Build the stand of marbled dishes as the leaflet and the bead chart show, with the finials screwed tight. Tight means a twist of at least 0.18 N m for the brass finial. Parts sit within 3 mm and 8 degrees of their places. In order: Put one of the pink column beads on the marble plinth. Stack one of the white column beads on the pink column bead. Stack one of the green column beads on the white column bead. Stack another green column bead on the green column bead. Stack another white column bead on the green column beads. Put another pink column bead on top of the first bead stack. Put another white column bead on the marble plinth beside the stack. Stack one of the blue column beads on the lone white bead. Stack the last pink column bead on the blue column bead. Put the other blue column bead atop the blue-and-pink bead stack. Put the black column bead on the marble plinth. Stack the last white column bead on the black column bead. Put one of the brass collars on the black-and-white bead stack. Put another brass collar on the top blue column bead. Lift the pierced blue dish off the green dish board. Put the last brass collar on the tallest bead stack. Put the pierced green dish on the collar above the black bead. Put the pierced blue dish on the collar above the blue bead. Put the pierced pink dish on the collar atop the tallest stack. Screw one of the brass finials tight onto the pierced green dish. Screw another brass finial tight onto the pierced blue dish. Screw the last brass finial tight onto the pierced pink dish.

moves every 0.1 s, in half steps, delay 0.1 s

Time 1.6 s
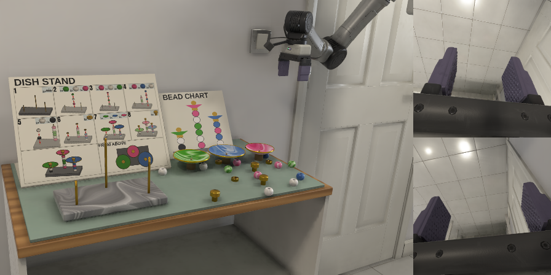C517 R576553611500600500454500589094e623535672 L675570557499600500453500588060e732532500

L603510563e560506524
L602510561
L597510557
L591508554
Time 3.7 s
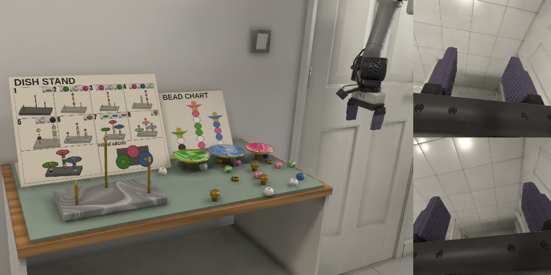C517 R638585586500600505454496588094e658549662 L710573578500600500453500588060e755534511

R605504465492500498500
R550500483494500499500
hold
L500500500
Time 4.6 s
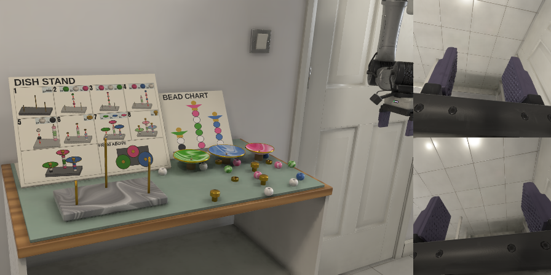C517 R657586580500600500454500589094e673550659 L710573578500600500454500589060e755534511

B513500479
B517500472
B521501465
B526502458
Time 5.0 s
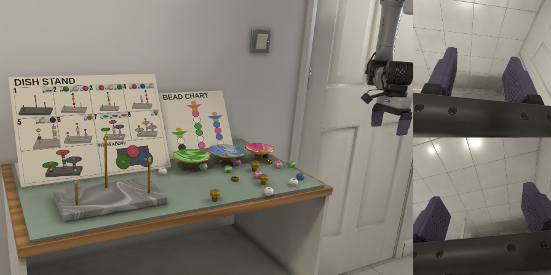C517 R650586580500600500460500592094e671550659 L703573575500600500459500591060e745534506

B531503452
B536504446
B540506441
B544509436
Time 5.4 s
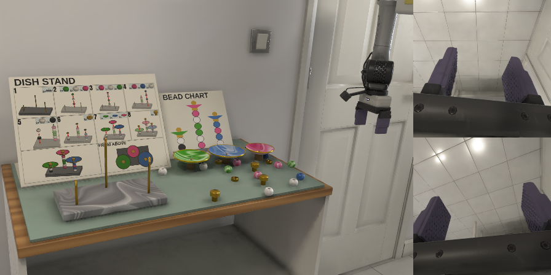C517 R635586582500600500474500596094e667550657 L686573570500600500473500596060e720534496

B548512431
B552515427
B556519423
B558524419
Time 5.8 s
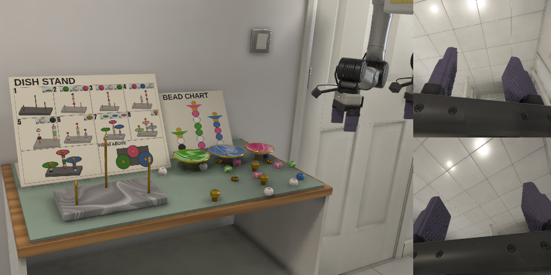C517 R613586584500600500494500600094e661550652 L661573562500600500493500600060e680534483

B559529416
B560533415
B560537413
B558542412
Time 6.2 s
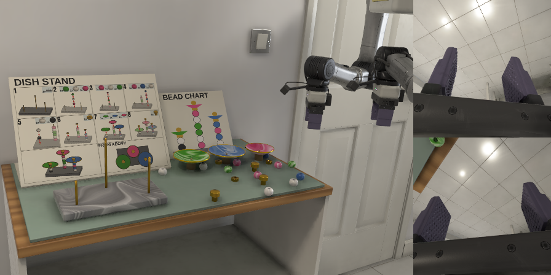C517 R588586586500600500518500598094e651550641 L629573553500600500517500598060e630534473

B555547411
B552550412
B549552412
B544554414
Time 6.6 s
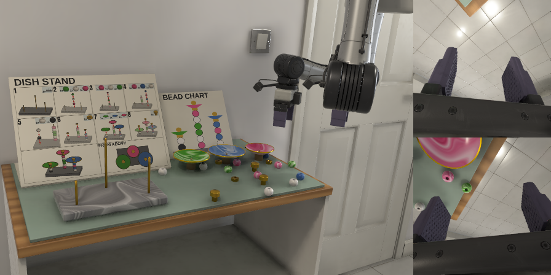C517 R565586588500600500542500591094e639550626 L596573545500600500542500591060e576534468

B539555416
R502500499 B534554418
B528553421
B523551425
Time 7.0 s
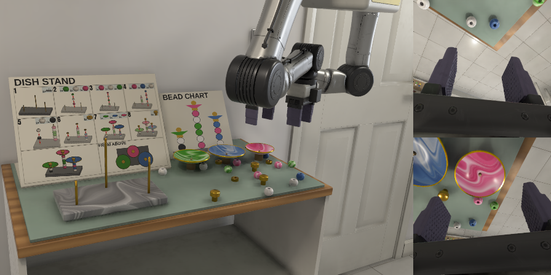C517 R547586588500600500563500578094e628550608 L566573539500600501563500578060e528534470

B520548429
B516545433
B511541438
B508537444
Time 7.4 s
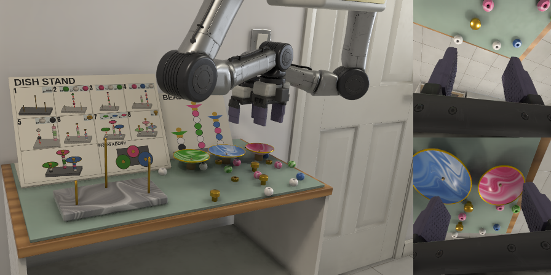C517 R536586588500600500577500563094e619550591 L545573536500600501577500564060e492534477

B506532450
B504528456
B502523463
B501519469
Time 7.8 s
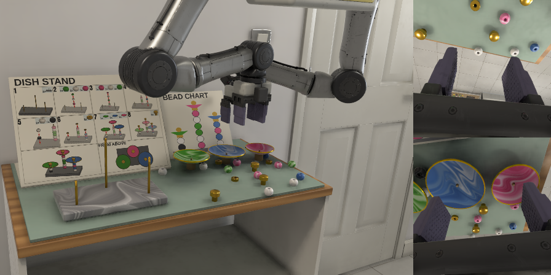C517 R531586587500600500586500552094e612550578 L533573534500600500585500552060e471534484

B501514476
B501510483
B500506490
hold
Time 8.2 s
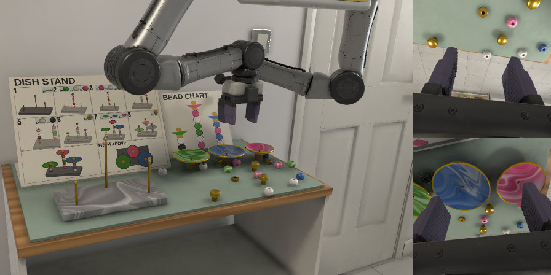C517 R530586587500600500589500546094e610550571 L528573534500600500588500547060e461534489

hold
hold
hold
R511502507503496498500
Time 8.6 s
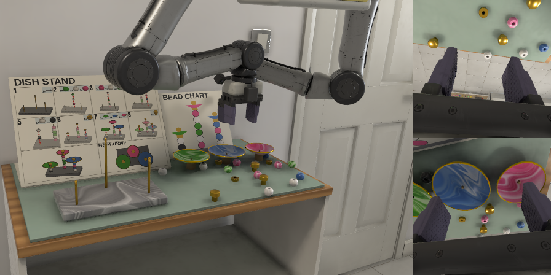C517 R530586587500600500589500546094e609550571 L528573534500600500589500546060e461534489

R527504516508490495500 L501502502500502500474
R549508526518482491500 L507510503500508500500
R563510533523476488500 L510520505500516500500
R574510539525472487500 L518532510500526500500
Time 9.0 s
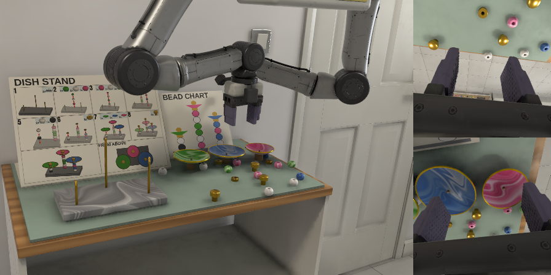C517 R537587590504600509584492553094e614550574 L529574534500600500590500543052e461534490

R573508541526472486500 L522540512500534500500
R574508543526472486500 L525544513500536500500
R572510542525472487500 L524544511500536500500
R570508541525472487500e566476546 L524542516500538500500
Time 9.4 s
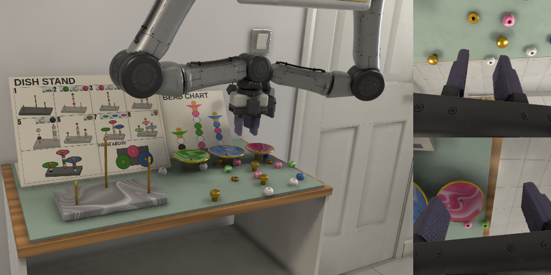C517 R552589599510595528570473566094e627548582 L533583537500600500598500521034e462537495

R572508540526472486500e564472545 L524542516500538500500
R570506541526472486500e563470541 L523542514500536500500
R570508541526472486500e563468536 L523544514499536498500
R569508542525472487500 L522544512499538498500
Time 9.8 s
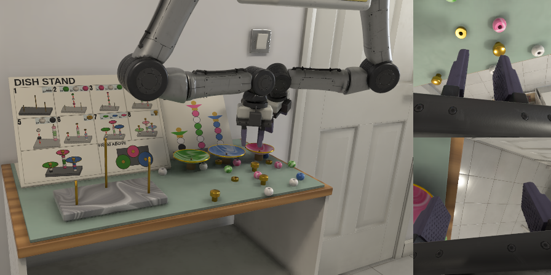C517 R566590608511587548552454572094e641542591 L538592540500600500600500494034e465540503

R570508544525472487500 L523546514500538500500
R572508542526472486500 L524546511500536500500e515510543
R570508541526472486500 L525542513500536500500
R570506541525472487500 L519536512500530500500
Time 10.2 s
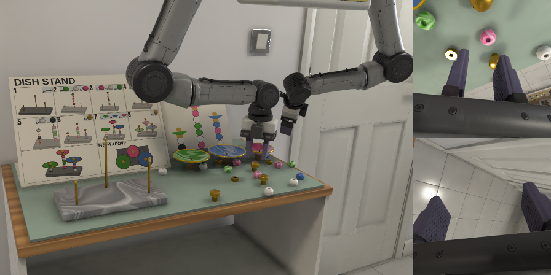C517 R581592616508575565532436570094e654534598 L543601543500600500595500467034e468542511

R569506539525472487500 L516526507500522500500
R569508539526472486500e545456523 L508514502500512500500
R568508540528472487500e540458522
R568508540526472489500e538458519
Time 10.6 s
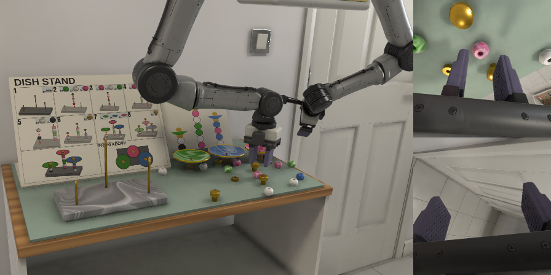C517 R595593625499561579511422561094e664525602 L546606544500600500589500454034e471543516

R566508537523474488500e533462515
R551506529520480490500 L500500500
R534504521515486493500
R517502508
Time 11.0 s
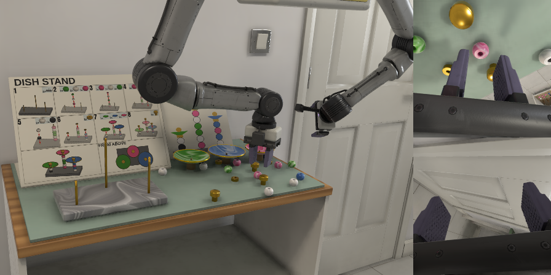C517 R607594632490548587496412548094e671518606 L546606544500600500589500455034e471543516

R507500503502498499500
hold
hold
L501510502
L499520503
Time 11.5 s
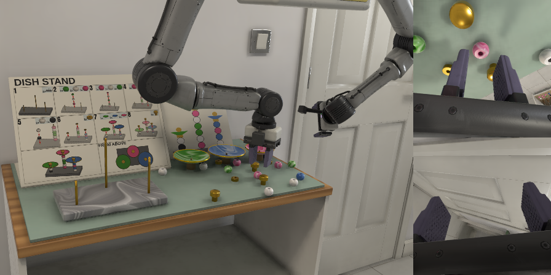C517 R609595633488547587494412547094e672516606 L546606544500600500589500455034e471543516

L499534503
L501544502
L501540502
L500528500
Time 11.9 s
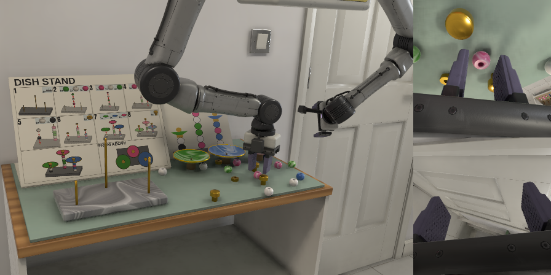C517 R608595633488547587494412547094e672516606 L546613544500600500589500455034e473544516

L497514499
hold
L500500500
L500500500499500498466
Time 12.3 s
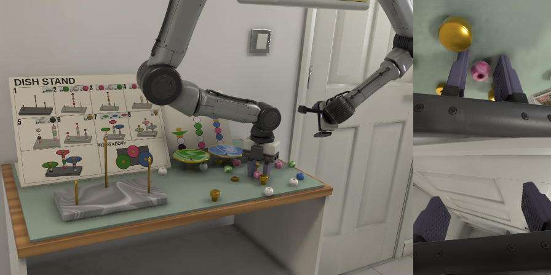C517 R609595633488547587494412547094e672516606 L546616544500600500589500455034e474544516

hold
hold
hold
hold
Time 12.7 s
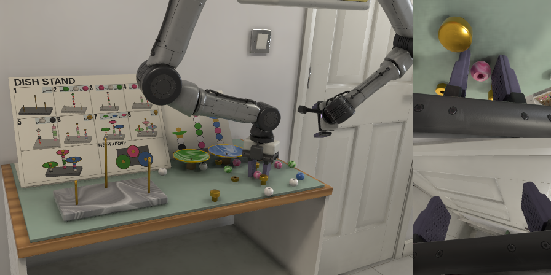C517 R609595633488547587494412547094e672516606 L546616544501600500589499455026e473544516

hold
L500498500
L500488500
L497476499e488496503
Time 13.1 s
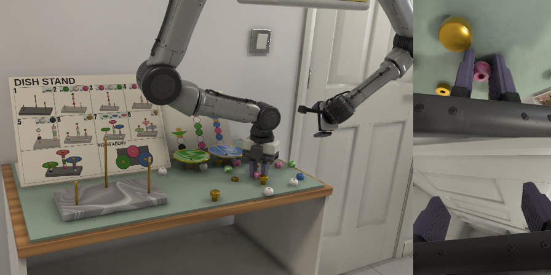C517 R609595633488547587494412547094e672516606 L546616544501600500589499455022e473544516

L484454493500492500500e471490492
L465436486501484502500e459482476
R499500498 L454436479500480500500e450476465
L445450476500480500500
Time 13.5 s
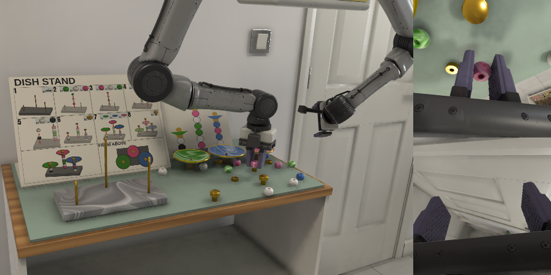C517 R609595633488547587494412547094e672516606 L541606542501600500592499461022e468542514

L428462472500480500500
L412468465500478500500
L403472462500476500500
L400474461500476500500e421430446
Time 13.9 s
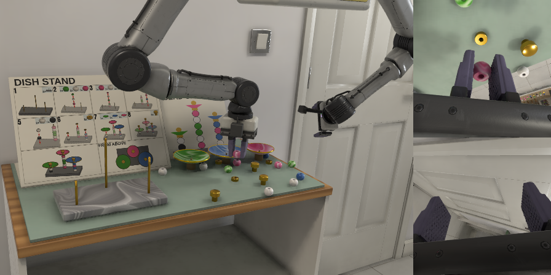C517 R609595632488547587494412547094e672516606 L525598536501600500597499476022e455534504

L400474461501476502500e425422448
L400474461501474502500e429416448
L402474460500474500500
L398474462500474500500
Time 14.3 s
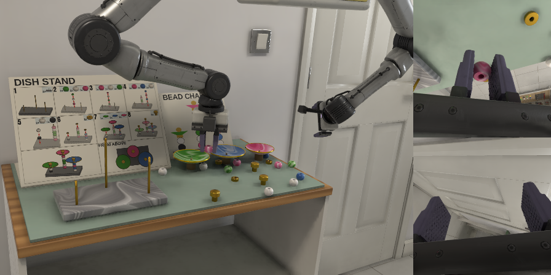C517 R609595632488547587494412547094e672516606 L505592528500600500600500494022e439519493

L397474461500476500500
L398472458500476500500
L398470458500476500500
L400470461500474500500
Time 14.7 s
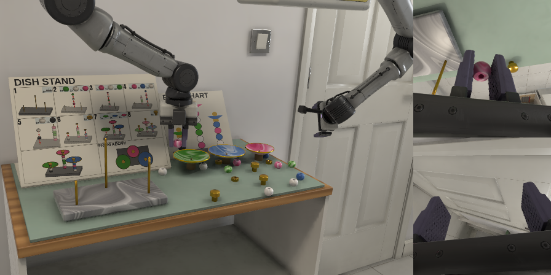C517 R609595632488547587494412547094e672516606 L483586519500600501599499512022e428497483

L402470460500474500500
L402470460500474500500
L401468458500476500500
L402470460500476500500
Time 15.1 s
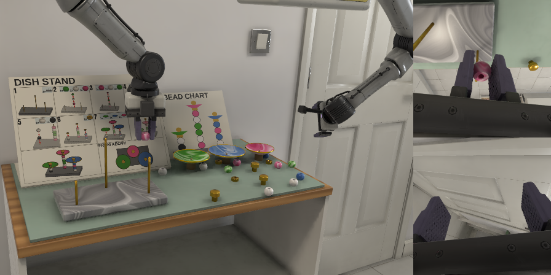C517 R609595632488547587494412547094e672516606 L463580511501600501595499530022e422475477

L409472465500478500500
L422476469500480500500
L444482478498484501500
L463490486498490501500
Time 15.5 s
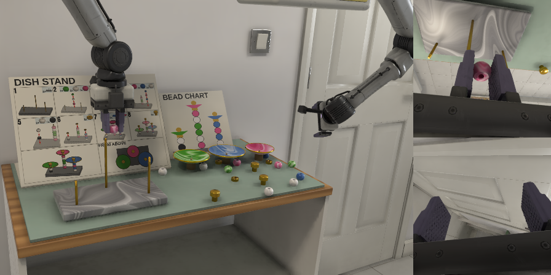C517 R608595632488547587494412547094e672516606 L445574504501600501590499544022e421457474

L484496493
hold
L500500500
hold
hold
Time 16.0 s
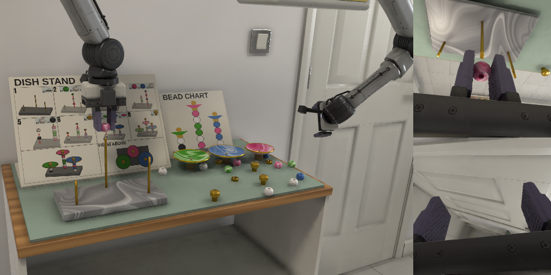C517 R609595632488547587494412547094e672516606 L442573502500600500588500547022e422453474

L502512499
L504524500
L506534499
L503534498
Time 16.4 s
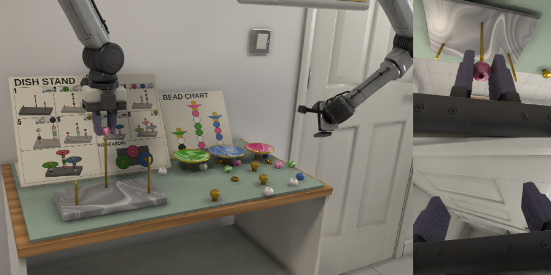C517 R609595632488547587494412547094e672516606 L442577502500600500588500547022e421456474

L502534499496500498500
L502534499490500495500
L501532497479500489500
L501530497470500486500
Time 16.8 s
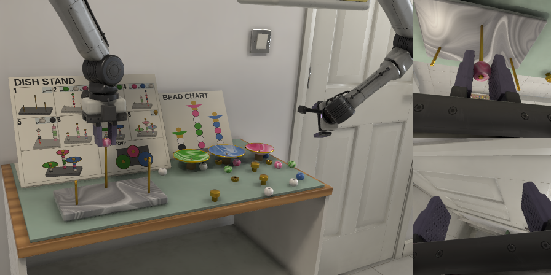C517 R608595633488547587494412547094e672516606 L442584502503600495588500547022e421463475

L502528496465500482500
L502528496464500480500
L502526496464500480500
L502528496466500484500
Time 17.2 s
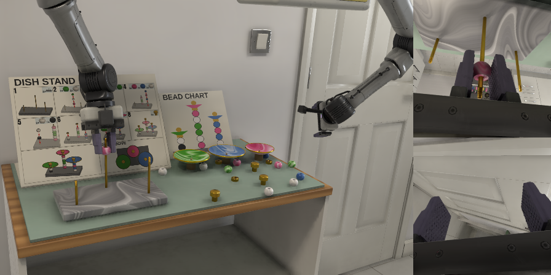C517 R608595633488547587494412547094e672516606 L443590502516594470588500547022e421473478

L504536500475500487500e503556531
L506548501485500491500
L504562502
L504570502
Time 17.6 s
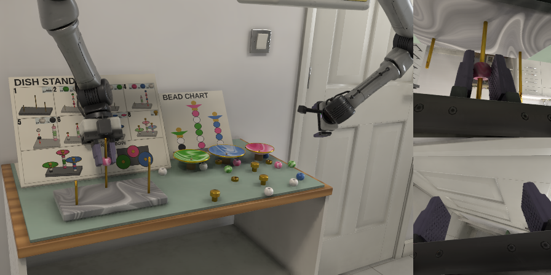C517 R608595632488547587494412547094e672516606 L443598501524586455588500547022e422485484

L501560502501498502500
L501540502
L501520502
L501508502
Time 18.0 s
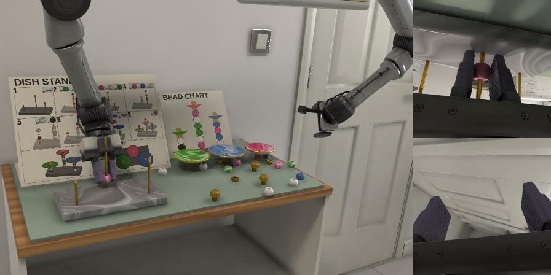C517 R608595632488547587494412547094e672516606 L443608501524586455588500547022e425494487

hold
hold
L501500502500500500518
hold
hold
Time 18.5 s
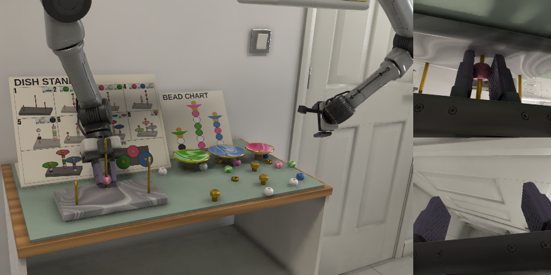C517 R608595632488547587494412547094e672516606 L443609501524586455588500547022e425495487

hold
hold
hold
L500498500
L500488500
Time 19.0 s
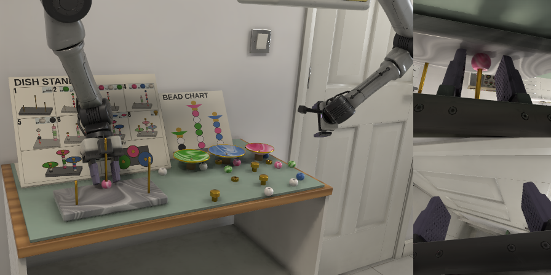C517 R609595632488547587494412547094e672516606 L443609502524586456588500547040e425495487

L500472500
L497446499
L499422498
L497404499
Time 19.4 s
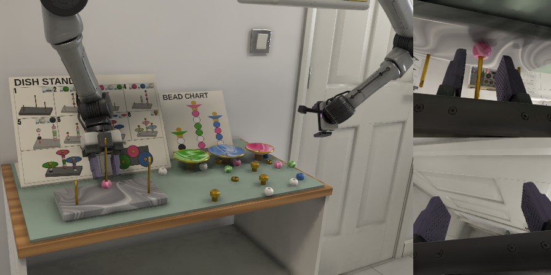C517 R609595633488547587494412547094e672516606 L443603502524586456588500547040e424490486

L498396501
L498392501
L503398501502500499504
L510428508503500501500
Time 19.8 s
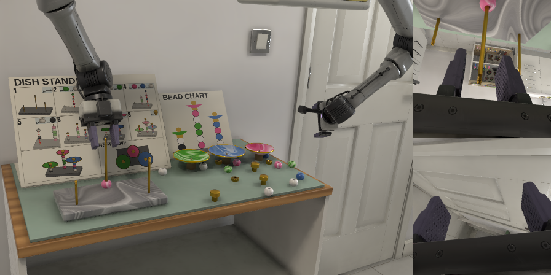C517 R609595633488547587494412547094e672516606 L443582502523587456588500547040e421473480

L518466522507500503500
L533510538512500504500
L546542551517500508497
L557560561521500511500
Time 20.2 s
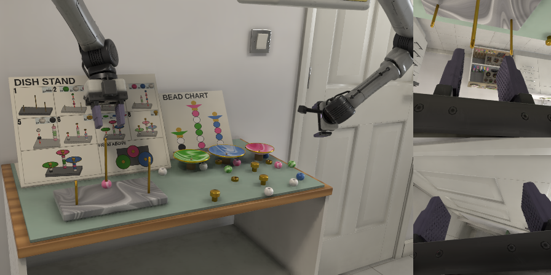C517 R608595632488547587494412547094e672516606 L446573506521589460588500547044e420467478

L560564569525500513500
L558566570525500513500
L558568570525500513500
L559570572526500512500e521588534
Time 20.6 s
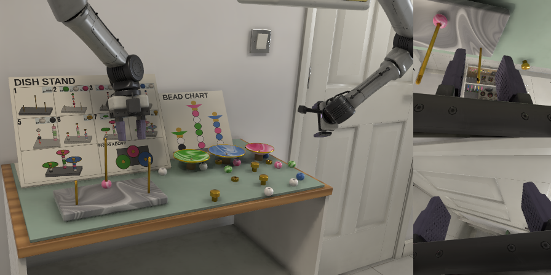C517 R608595632488547587494412547094e672516606 L458586520513596475588500547041e422483483

L558568570526500512500
L553562566525500513500
L549552556521500511500
L535538541515500509500
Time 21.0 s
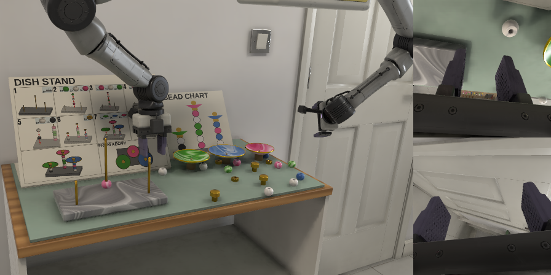C517 R609594633488547587494412547094e672516606 L470600534505600493588499547041e428502490

L520522528509500506500
L507510512504500502500
hold
L500500500
